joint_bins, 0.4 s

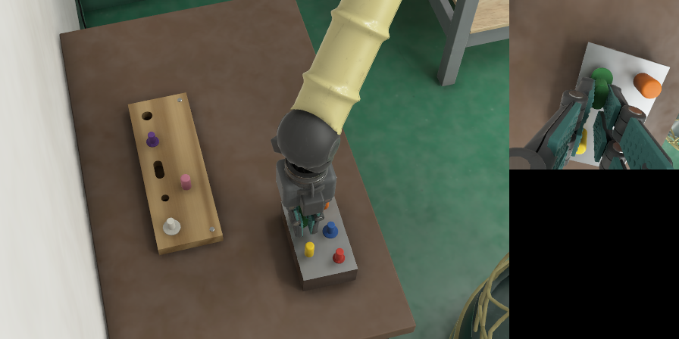R joints 133 5 44 105 -46 -50 -45, 657 95 896, 0 0 -100, -94 -34 0, 12. Torso joints 537. Camera 632 761 2097, 8 -53 -85, -99 -13 -2

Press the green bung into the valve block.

127 127 127 128 127 130 128 0 128
